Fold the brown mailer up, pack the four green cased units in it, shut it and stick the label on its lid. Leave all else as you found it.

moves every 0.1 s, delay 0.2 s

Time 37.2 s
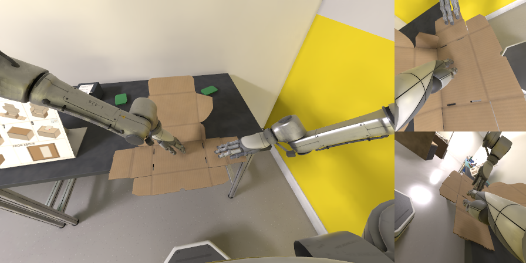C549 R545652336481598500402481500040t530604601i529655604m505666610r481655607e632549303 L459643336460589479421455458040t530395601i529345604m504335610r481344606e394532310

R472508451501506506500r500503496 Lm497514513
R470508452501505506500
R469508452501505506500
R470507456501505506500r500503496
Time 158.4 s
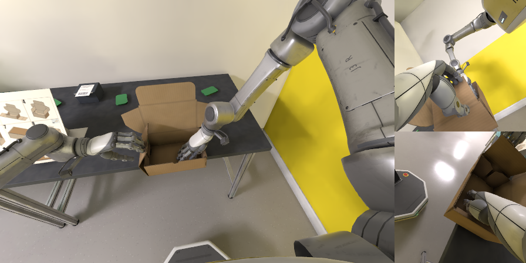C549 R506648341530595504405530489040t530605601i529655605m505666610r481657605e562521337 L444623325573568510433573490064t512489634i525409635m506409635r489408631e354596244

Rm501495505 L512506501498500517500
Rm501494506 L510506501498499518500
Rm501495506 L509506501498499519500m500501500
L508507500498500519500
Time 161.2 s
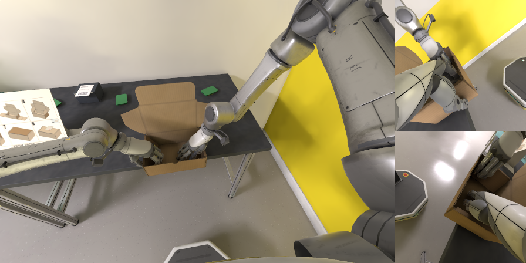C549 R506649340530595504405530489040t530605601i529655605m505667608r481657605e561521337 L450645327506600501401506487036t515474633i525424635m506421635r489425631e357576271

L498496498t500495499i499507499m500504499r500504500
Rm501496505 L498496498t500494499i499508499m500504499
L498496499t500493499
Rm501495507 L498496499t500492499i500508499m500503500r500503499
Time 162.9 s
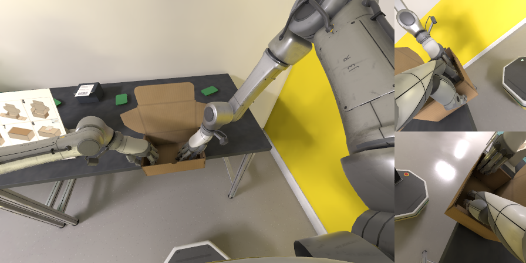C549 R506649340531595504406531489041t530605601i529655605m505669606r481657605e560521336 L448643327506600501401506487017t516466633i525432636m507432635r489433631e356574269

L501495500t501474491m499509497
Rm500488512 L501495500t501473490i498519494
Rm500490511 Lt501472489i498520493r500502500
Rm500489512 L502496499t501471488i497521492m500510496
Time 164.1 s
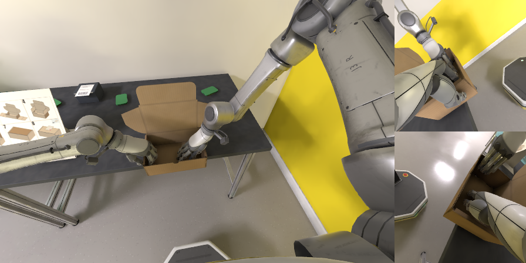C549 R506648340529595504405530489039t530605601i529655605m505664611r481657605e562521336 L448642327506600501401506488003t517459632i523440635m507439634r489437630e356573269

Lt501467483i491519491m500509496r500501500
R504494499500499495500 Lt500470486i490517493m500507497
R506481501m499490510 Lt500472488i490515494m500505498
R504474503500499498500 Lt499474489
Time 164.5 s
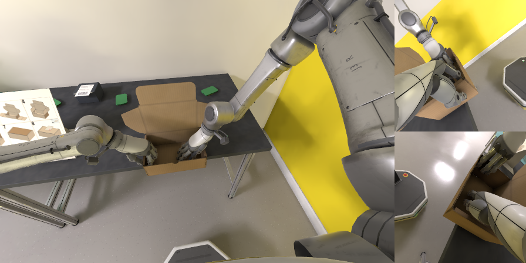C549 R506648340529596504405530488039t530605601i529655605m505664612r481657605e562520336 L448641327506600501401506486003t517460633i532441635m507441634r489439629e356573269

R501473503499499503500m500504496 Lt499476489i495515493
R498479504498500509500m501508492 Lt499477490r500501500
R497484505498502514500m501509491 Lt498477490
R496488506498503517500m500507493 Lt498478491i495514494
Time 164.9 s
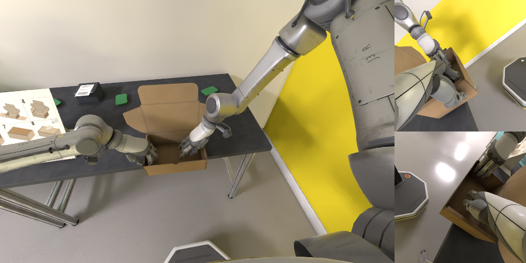C549 R507639341529596504405529487034t530605601i529655605m504656620r481657605e566514334 L448641327506600501401506487004t517460633i527440636m507439635r489438630e356573269

R494489506498502518500 Lt498478491m499506497
R489491505498502518500 Lt498478491
R483493505498502518500 Lt498479491
R474496506498502517500 Lt497479491
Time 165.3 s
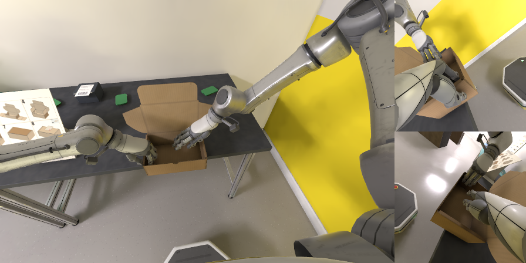C549 R503634344507600501401507488039t530605601i529655605m505666610r481657605e586524332 L448641326506600501401506488004t517460633i525440635m507439635r489438630e355573269

R466499506499501517500 Lt497479491
R460503505499501516500 Lt497479492
R457505504499501515500 Lt496479492
R460508502499500513500 Lt496479492
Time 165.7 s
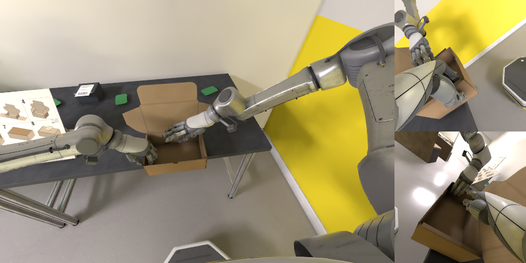C549 R491632346483599498402483490040t530605601i529655605m504666610r481657605e595543332 L448641327506600501401506488004t517460633i524440635m506439634r489438630e355573269

R465512500500500510500 Lt496479492i498513495r500501500
R471515498500501508500 Lt496479491
R476518496500501506500 Lt495479491
R485514496 Lt495478491i498514494m500507497r500502499
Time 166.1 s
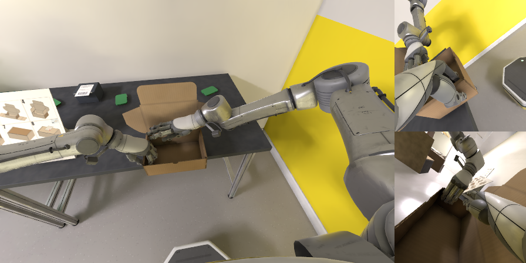C549 R474635347467594496406466491040t530605601i529655605m504666610r481657605e591562334 L448641326506600501401506488004t517460633i524440635m506440634r489439630e356573269

R494506498501500502500 Lt495478491
Lt495478491
Lt494478491r500501500
Lt494478491i498514495
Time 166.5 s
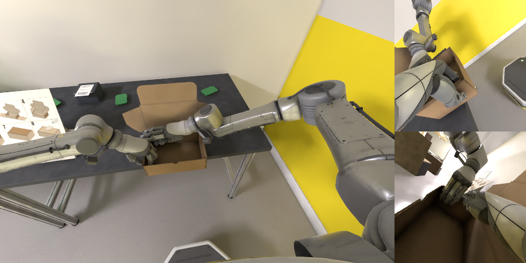C549 R467641346462592496408461491040t530605601i529655605m504666610r481657605e587572333 L448641326506600501401506488004t517460633i525440635m506440634r489439630e356573269

Lt494478491
R501501499500501500500 Lt493482493i498512496m500505498
R502507499500502500500 Lt493485494i498511496
R503513498500503500500 Lt494487495i498509496m500504498
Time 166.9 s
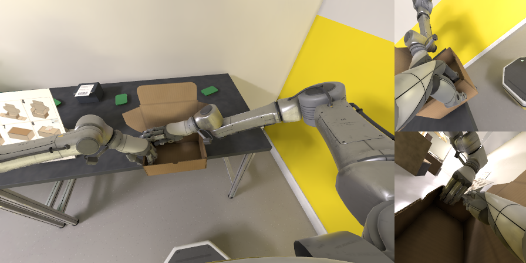C549 R467641346461592496408461491040t530605601i529655605m504666610r481657605e587573333 L448641326506600501401506488004t517460633i525440636m506440634r489439630e356573269

R503516498 Lt494488496i498508497m500503499
R502515499 Lt495488496i498507497
R501515499 Lt495489497
R500515499 Lt495488496
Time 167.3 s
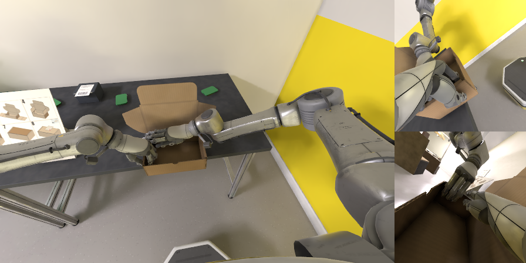C549 R468646346461592497408461494040t530605601i529655604m504666610r481657605e587578332 L448641326506600501401506488005t517461634i525440635m506440635r489439630e356573269

R500518499m500499501r499498503 Lt495489496i499506498m500502499
R500520499i500496505m500496504r499496505 Lt496488496r500499501
R501523499m500494507r499495506 Lt496488496
R501524499i499490513m500492510r499494508 Lt496489496
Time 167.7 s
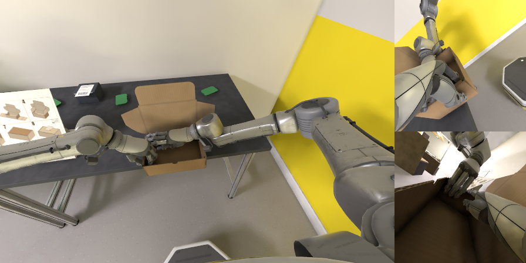C549 R467650347458591498409458494045t530605601i529661597m505671604r481661599e588584330 L448641327506600501401506488006t517462634i525440635m506440635r489439630e355573270

R500524499i500487516m500489514r499493509 Lt496489497r500501500
R499523498i499485519m500487517r499490513 Lt496489497m500503499
Ri499483521m500485519r499489514 Lt496489497
Rm500484520r499487516 Lt496489496r500501500
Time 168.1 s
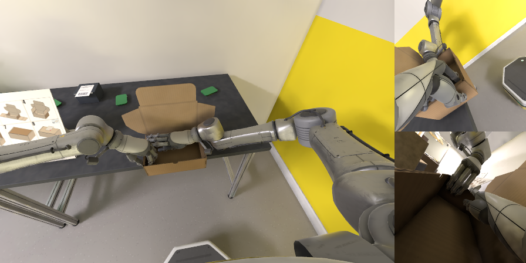C548 R467653348455589498411455493049t530605601i529664591m505675597r481664595e588590328 L447642327505600501401506488006t517462634i525440636m506439635r489439631e355574270

Ri500482523m500483522r500486517 Lt496488496
Ri500480524m499481523r500485518 Lt496488496
Ri500479525m499481523r500482519 Lt496489496
R499523498i499477526r500481519 Lt496489496
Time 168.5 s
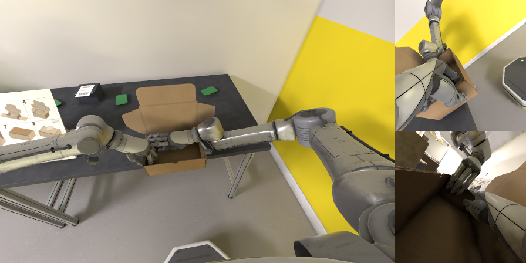C548 R467653348455589499411455493048t530605601i529664592m505675598r480663596e588590328 L447642328505600501401506488006t517461634i525440636m507439635r489439631e355574271

Ri499475526m500480523r500484517 Lt496489496
Ri499474526m500479524r501486515 Lt496489496
R499521498i500476524m500480522r501485515 Lt496485495i499509497m500504498r500502499
R499512498i500476524m500478523r501484515 Lt496481493i498511496m500506497
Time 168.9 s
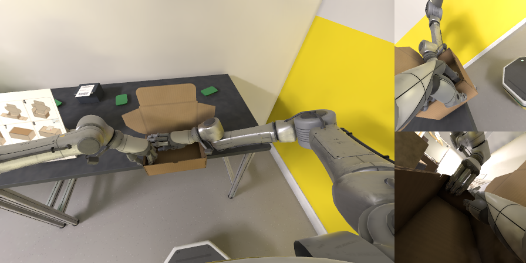C548 R467653348454589499412454493047t530605601i529662595m505673601r480658602e588591328 L447642328506600501401506488006t517461634i525440636m507439635r489439631e355574271

R499502498498500490500i500476523m499476524r502484515 Lt496481493
R499493498i499476522m499475523 Lt496481493
R500486498i499475521m499476520r501489510 Lt495481493
R501479498r502492507 Lt495482493i498512496
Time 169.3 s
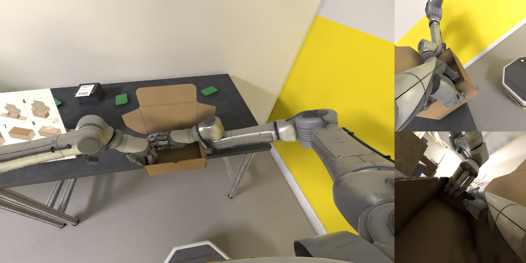C548 R467650348453588498412453493041t530605601i530656603m505667609r480653609e589590328 L448641327506600501401506488005t517461634i525440636m507440635r489440631e355573270

R506474497i498484512m499484512r501500500 Lt495482493
R515472492500499495500m499488509r500509493 Lt495482493
R526472487500499496500i499511492m500508495r499513489 Lt495482493
R538476484i500517488m500520484 Lt495481493i498511496
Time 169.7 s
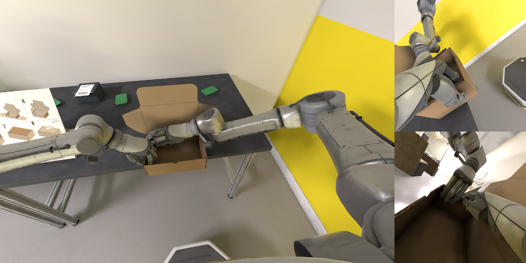C549 R468641346459591498409459494018t530605601i529632623m504646627r482642619e590576331 L448641327506600501401506488005t517460634i525440636m507440635r489439631e356573269

R545481484500501498500i501515488m501519484r500505494 Lt494481493
R549486485499502497500i501510491m501512488r500503496 Lt494481493
R550488487499503496500i501508492 Lt494481493
R551490488499503496500r500501498 Lt494481493
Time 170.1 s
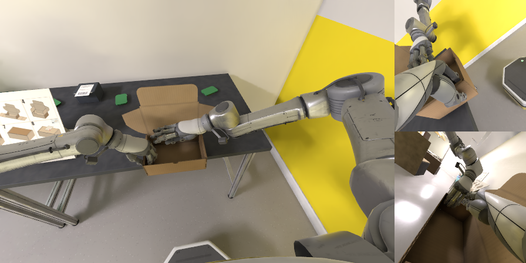C549 R482631341462592498408462494033t530604601i528647613m504660616r481655608e602563328 L448641326506600501401506488005t517461634i525440636m507440635r489439631e356573269

R552492489499504496500m500501499 Lt494481493r500501500
R552493490499504496500 Lt493481493
R552493490500505495500 L500500501t493481493
R552493490500505495500 L499500507t493481493r500502499
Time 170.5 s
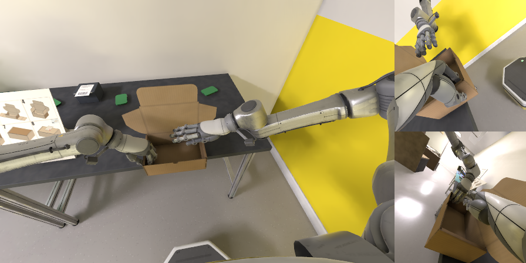C549 R503627336467594500406467499039t530605601i529655605m505665610r481656605e619552317 L448641327506600501401506488005t517461634i525440636m507440635r489439631e355573269

R552493491499505496500 L498499514t493481493m499506497
R553494491499505496500 L497499521t493481493
R553494491499506496500 L496500526t493481493
R553494492499507497500 L495500528t493481493
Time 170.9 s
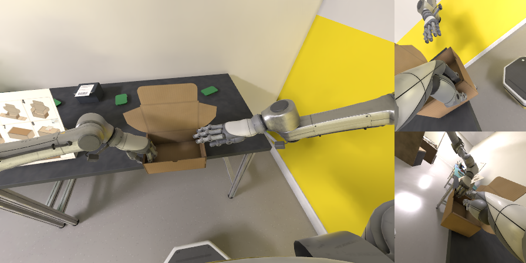C549 R525624333472596502404472507039t530605601i529655605m505666610r481656605e633543301 L447641330506600501401506488005t517461634i525441636m507440635r489439631e356573271

R552495492499508497500 L496499527t493481493r500501500
R553495492499509497500 L495499527t493481493e511499517
R552495492499509498500 L495499527t493481493
R552495493499510498500 L495499528t493481493r500502499
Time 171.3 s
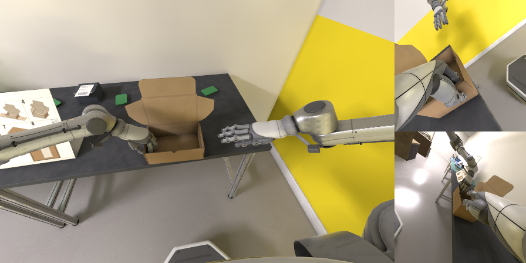C549 R547622330476597504404476517039t530605601i529655605m505666610r481656605e642535281 L445641341506600500401506488005t517461634i525440636m507440635r489439631e360574277

R553495493499510498500 L495500527500499501500t493481493i498510496
R552495493499510498500 L495499527t493481493
R552495492499510498500 L495499524t493481493
R551495492499509498500 L496499518t493481493r500501500
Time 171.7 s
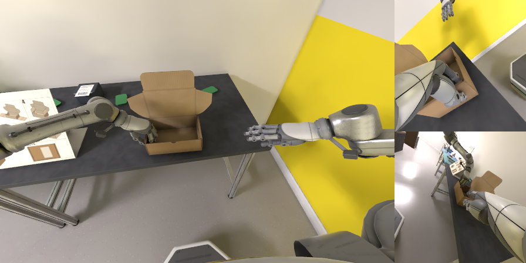C549 R570620327479598506407478530039t530605601i529655605m505666610r481656605e646528261 L443641353506600500401506487005t517461634i525441636m507440635r489439631e365575284

R552495493499509498500 L497499513t493481493
R552495493499510498500 Lt493481493
R545496493500509498500 Lt493481493r500502499
R526497495500505498500 Lt493481493m500507497
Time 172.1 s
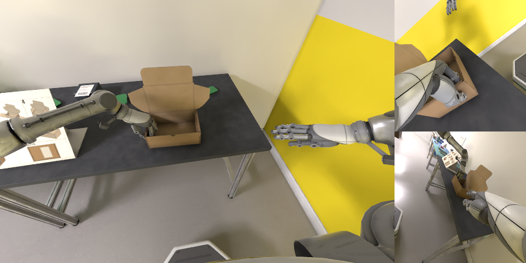C549 R592617325482598508412480543039t530605601i529655605m505666610r481656605e646522247 L442641362505600500401505487005t517461634i525441636m507440635r489439632e369576289

L499500499t493481493
Lt493481493r500501500
Lt493481492m499506497
Lt493481492
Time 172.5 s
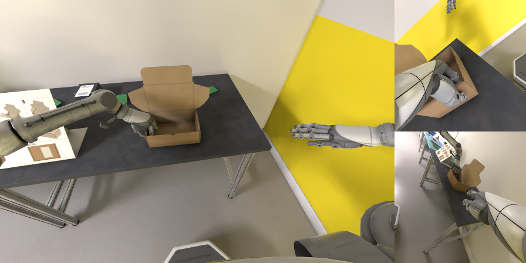C549 R605616323484598509416482550039t530605601i529655605m505666610r481656605e645519241 L441641363505600500401505487005t517461634i526441636m507440635r489439631e369576289

Lt493481493
R498499498 Lt493481493r500502500
L498499499t493481493
L498499499t493481493
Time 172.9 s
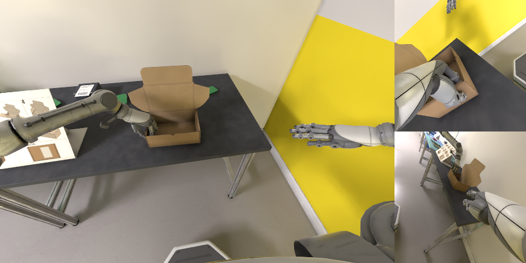C549 R605616323485598509415482550039t530605601i529655605m505666610r481656605e645519241 L442641363505600500401505487005t517461634i525441636m507440635r489439632e369576289

Lt493481493r500503499
Lt493481493
Lt495483494i498509497
Lt497492498i499504499m500503499r500501500
Lt500500499i500499500m500499500r500499500
Lt500501500
Li500499500m500499500r500499500
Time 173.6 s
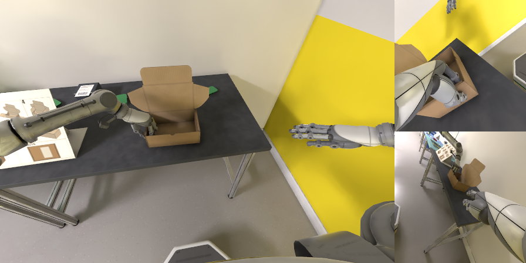C549 R604617323485598509415482550039t530605601i529655605m505666610r481656605e645519241 L441641363505600500401505487005t517462634i525441636m507440635r489440632e369576289

Li500499500m500499500r500498500
Lt500501500i500498500m500498500r500497500
Lt499505500i500494500m500494500r500494500
Lt499509499i500489499m500491500r500490500
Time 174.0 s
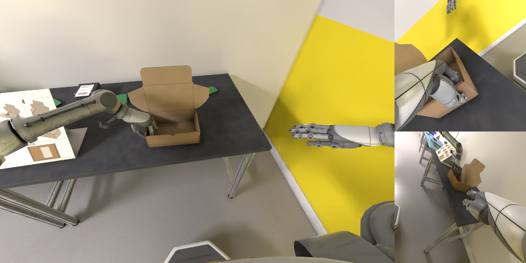C549 R604617323485598509415482550039t530605601i529655605m505666610r481656605e645519241 L441641363505600500401505487009t516464634i526439636m507438635r489438632e369576289

Lt498511500i499488499m500489500r500490499
Li499490499m500490500r500490499
hold
Lt500501500r500497500
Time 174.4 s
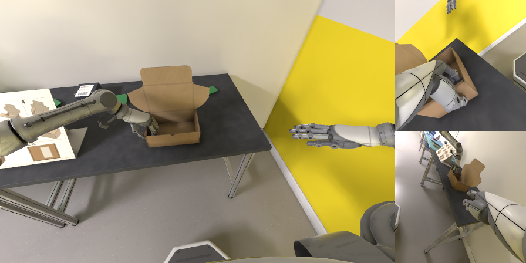C549 R604617323485598509415482550039t530605601i529655605m505666610r481656605e645519241 L441641363505600500401505487026t515472634i525429635m507429635r489428632e369576289

hold
hold
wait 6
L499492498
L499481498
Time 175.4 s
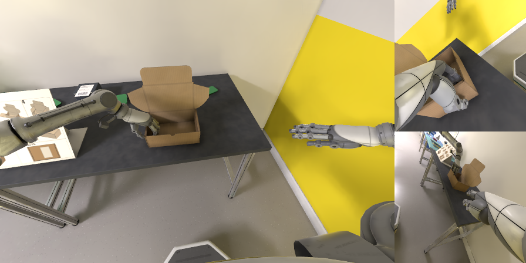C549 R604617323485598509415482550039t530605601i529655605m505666610r481656605e645519241 L441641363505600500401505487036t514475634i525423635m507423635r489423631e369576289

L499470499
L499464499e496480501
L495463497500497500500e493477498
L490467494500493499500
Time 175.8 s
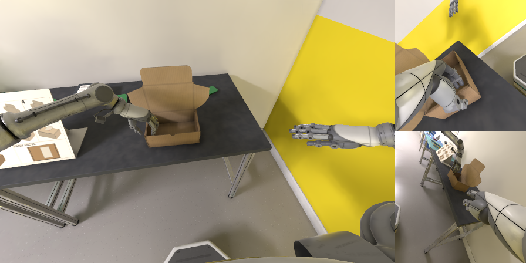C549 R604617323485598509415482550039t530605601i529655605m505666610r481656605e645519241 L441633363505600501401505487036t514475634i525423635m507423635r489423631e368572289

L484471492500488499500
L479475490500485500500
L484483491500488500500
L493492495
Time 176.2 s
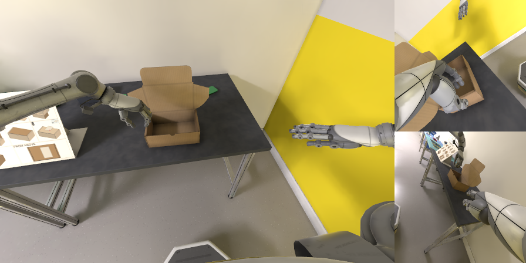C549 R604617323485598509415482550039t530605601i529655605m505666610r481656605e645519241 L437619360505600502404505474036t514475634i525423635m507423635r489423631e362563284

hold
hold
hold
hold
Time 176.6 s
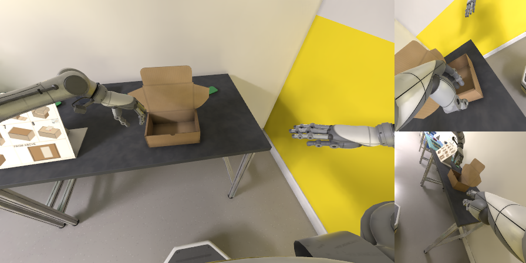C549 R604617323485598509415482550039t530605601i529655605m505666610r481656605e645519241 L434616359505600502406505467036t514475634i525423635m507423635r489423631e359560280

hold
L498500498
hold
hold
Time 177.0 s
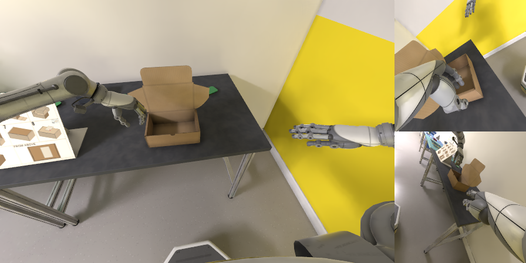C549 R604617323485598509415482550039t530605601i529655605m505666610r481656605e645519241 L434616359505600502406505467036t514475634i525423635m507423635r489423631e359560280

hold
L481487490t500501500i500499500m500499500r500499500
L463476482t499504500i500495500m500495500r500495500
L454470477t499508500i500492500m500492500r500492500
L453471477t498510500i500490500m500490500r500490500e484478466
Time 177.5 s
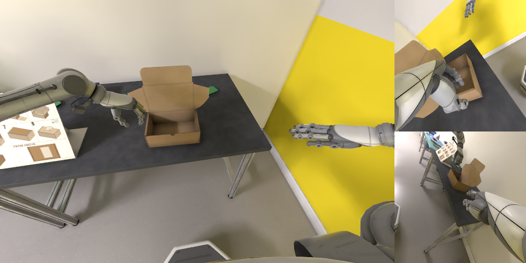C549 R604617323485598509415482550039t530605601i529655605m505666610r481656605e645519241 L431615358505600502406505467036t514476634i525423635m507423635r489423631e357559277

L454470478t498511500i500489500m500489500r500489500e486477468
L454470479t498511500i500489500m500489500r500489500e488480468
L454470479t498511500i500489500m500489500r500489500e491480471
L455472478499500500500t498511499i500489500m500489500r500489500
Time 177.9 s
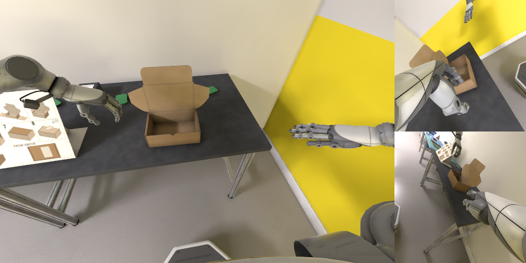C549 R604616323485598509415482550039t530605601i529655605m505666610r481656605e645519241 L412603349505600503406506467058t513486634i525412635m507412635r489411631e350550263

L454471478
L457472479t499505500
L473482486
hold
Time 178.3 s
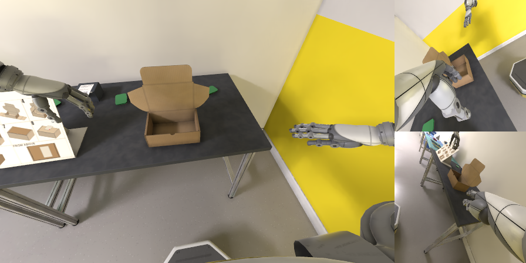C549 R604616323485598509415482550039t530605601i529655605m505666610r481656605e645519241 L391589339505600503406506467085t510499633i525398635m507398635r489397631e346540247

hold
L500499500
hold
L498499499500499500500
